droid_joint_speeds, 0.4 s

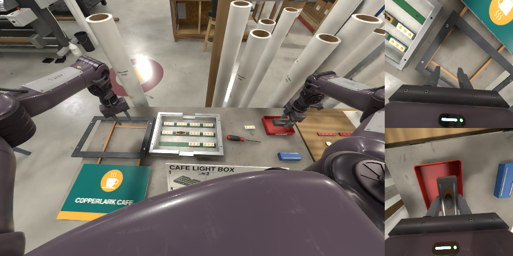R joints 82 76 -113 54 -63 16 1, 381 -666 966, 0 0 -100, -94 33 0, 40. L joints 92 18 -114 48 -77 21 136, 606 200 1037, -10 -3 -99, -25 97 0, 42. Torso joints 887. Base. Head -17 57. Camera 124 -24 1584, 51 -16 -84, -30 -96 0

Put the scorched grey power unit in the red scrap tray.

[-0.03, -0.02, -0.01, -0.02, 0.03, 0.02, 0.01, 0.73, 0.00, 0.00, 0.00, -0.01, 0.00, 0.00, 0.00, 0.61, 0.000, 0.000, 0.000, 0.000, 0.00, 0.00]
